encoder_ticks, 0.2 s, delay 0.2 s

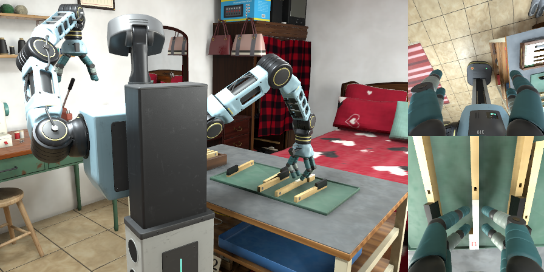R joints 28 138 -98 94 -31 45 94, 37 -671 45, 0 0 -100, 98 21 0, 19, tips 19 -18 131, 19 18 131, -19 18 131, -19 -18 131. L joints 139 2 -111 42 -44 115 -49, 475 60 429, 0 0 -100, 0 -100 0, 112, tips 19 66 131, 19 -66 131, -19 -66 131, -19 66 131. Torso joints 614. Base. Camera -874 406 520, 81 -54 -23, -56 -83 0
2362,3615,931,3119,1691,2561,3121,19,19,-18,131,19,18,131,-19,18,131,-19,-18,131,3627,2074,787,2521,1549,3358,1487,112,19,66,131,19,-66,131,-19,-66,131,-19,66,131,614,0,0,2048

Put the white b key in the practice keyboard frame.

2367,3588,912,3117,1691,2531,3121,19,19,-18,131,19,18,131,-19,18,131,-19,-18,131,3627,2075,787,2522,1549,3358,1487,112,19,66,131,19,-66,131,-19,-66,131,-19,66,131,614,0,0,2048
